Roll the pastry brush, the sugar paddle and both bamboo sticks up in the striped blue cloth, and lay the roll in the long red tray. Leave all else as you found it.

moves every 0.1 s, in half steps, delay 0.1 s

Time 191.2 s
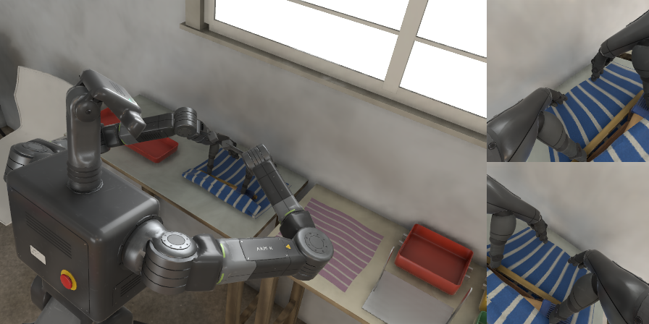C540 R522733507483598512545496589096t515488623i521604625m504606625r488607622l472604602e549698406 L498735527517598488428503431096t515512623i521394624m504394625r487393622l472395602e395710517

hold
hold
hold
hold
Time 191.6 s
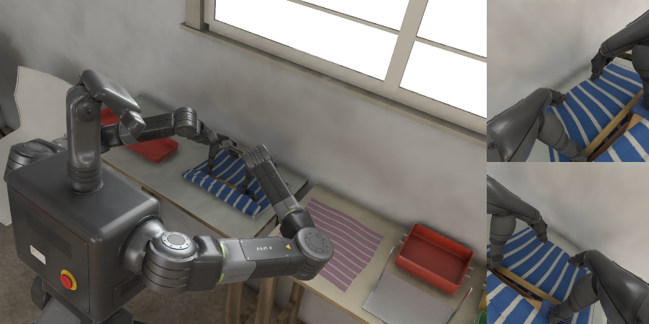C540 R522733507483598512545496589096t515488623i521604625m504606625r488607622l472604602e549698406 L498735527517598488428503431096t515512623i521394624m504394625r487393622l472395602e395710517

hold
hold
hold
hold
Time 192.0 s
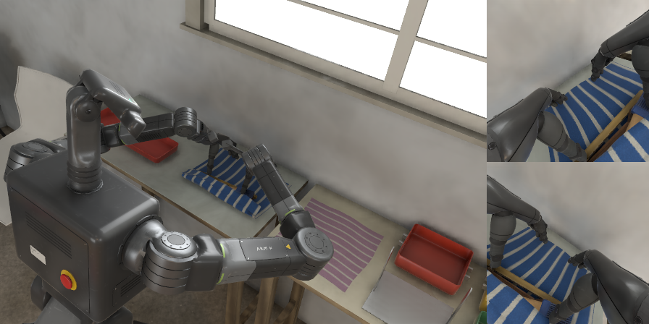C540 R522733507483598512544497589096t515488623i521604625m504606625r488607622l472604602e549698406 L498735527517598488428503431096t515512623i521394624m504394625r487393622l472395602e395710517

hold
hold
hold
hold
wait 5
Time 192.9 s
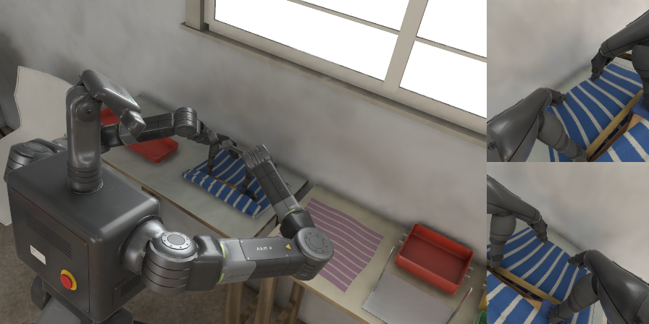C540 R522733507483598512545497589096t515488623i521604625m504606625r488607622l472604602e549698406 L498735527517598488428503431096t515512623i521394624m504394625r487393622l472395602e395710517

hold
hold
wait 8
R498494499t499504501i500497501m500495500r500495500l500497502 L498494499t500491501i500504501m500505500r500504500l500503502
R499488497t500505502m500498500r500493500l500495503 L498488499t500490501i500510501m500510500r500510500l500507504
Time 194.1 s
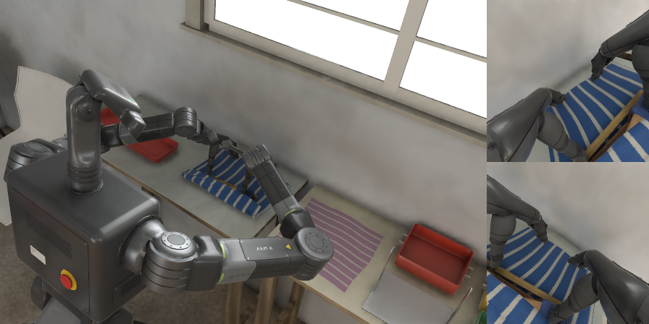C540 R522733507483598512545497589096t515488623i521604625m504606625r488607622l472604602e549698406 L498735527517598488428503431096t515512623i521394624m504394625r487393622l472396602e395710517

R498480499t500519504i500491503m500495501r500494500 L498478499i500507501m500505500r500510500l501507504
R497476496t501534504i500482503m500490501r500494500l500496502 L498470499t499497500i500505500m500505500r500504500l501504502
R494472494t501533502i500483502r500496500 L496464495t500495501i500501500m500502500r500502500l500502501
R492472489t500489498i500507498m500502499r500501500l500501500 L490464493t500499500i500502500m500503500
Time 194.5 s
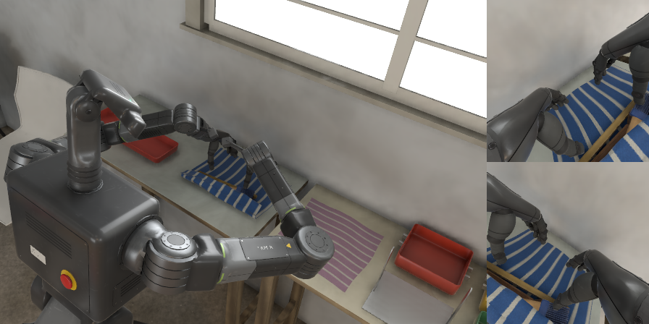C540 R521730507483598512544496590065t515513628i521589628m504597626r488598622l472598606e549697407 L498731527517598487428503431084t515502624i521404626m504402625r487403622l472403606e396709518

R489476478498502499500t499473496i500515497r500504500l500503498 L482474483502498501500
R485484469496504498500r500504500 L473486474501494503500
R480492460496504498500 L466492466501494503500
R479496459496504498500t500497499 L460494465503494504500
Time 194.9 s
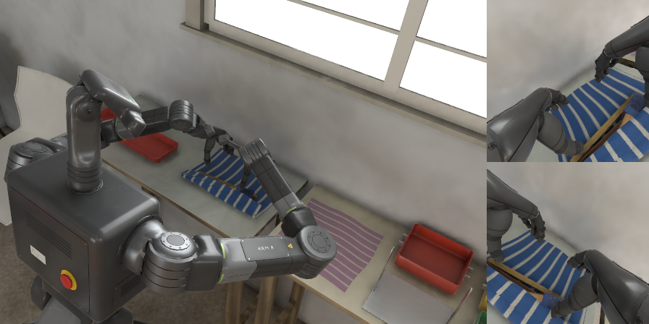C540 R519726502484598511546497589092t515494625i521600626m504601625r488601622l473598606e550695405 L494727524516598488430503429082t515501624i521405626m504404625r487404622l472404606e395707519

R479498459496506498500 L460496465503494504500
R479500462496506498500 L461500463502494505500
R481510467496504498500 L465506468
R485518476e503502490 L471512473501496503500e484504501
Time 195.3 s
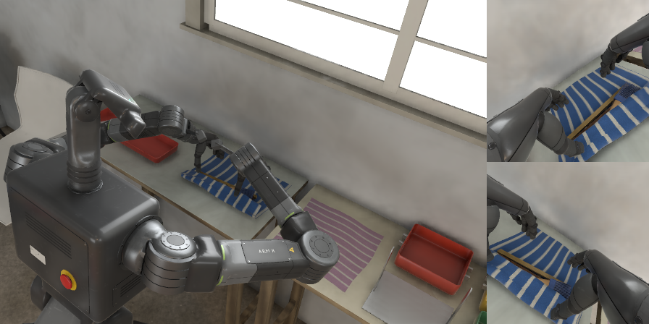C540 R515726494486598510549498587093t515493624i521601625m504601625r488601622l473598606e551696402 L486726517514599491433503426082t515501624i521405626m504404625r487404622l472404606e391709519

R490526485 L481524481501498503500e486506497
R495530493 L490530488
R497530496 L496534495
R499528497 L497532496
